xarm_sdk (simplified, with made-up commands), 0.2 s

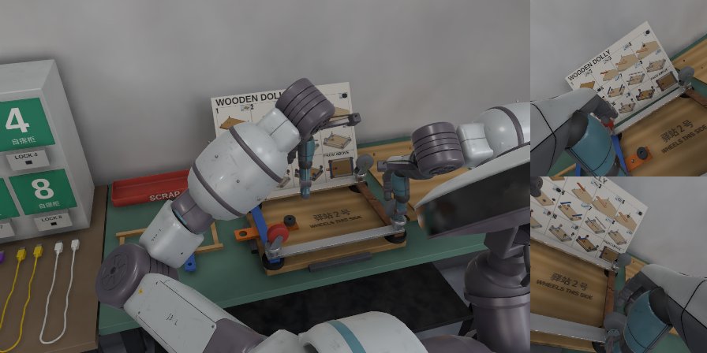R 619 -144 126, 0 0 -100, 96 -28 0, 52, tips 21 21 153, 30 94 154, 6 93 155. L 688 86 212, 0 0 -100, -100 0 0, 119, tips 21 14 152, 30 -130 154, 6 -130 154. Base. Camera -89 341 771, 80 -19 -57, -25 -97 -3
right.set_servo_cartesian([618.9, -144.4, 126.0, 179.9, 0.1, 74.0])
right.set_gripper_position(371)
right.move_thumb(21.4, 21.5, 153.0)
right.move_index(30.0, 94.3, 154.3)
right.move_middle(5.9, 93.4, 154.5)
left.set_servo_cartesian([688.3, 85.6, 212.5, 180.0, 0.0, -90.0])
left.set_gripper_position(850)
left.move_thumb(21.4, 13.5, 151.9)
left.move_index(29.9, -129.6, 153.6)
left.move_middle(5.8, -130.1, 154.5)
base.move(0.0, 0.0, 0.0)

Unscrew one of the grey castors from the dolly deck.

right.set_servo_cartesian([618.9, -144.7, 125.9, 179.9, 0.1, 74.0])
right.set_gripper_position(327)
right.move_thumb(21.4, 24.4, 153.0)
right.move_index(30.0, 90.3, 154.3)
right.move_middle(5.9, 88.4, 154.5)
base.move(0.1, -0.2, 0.0)
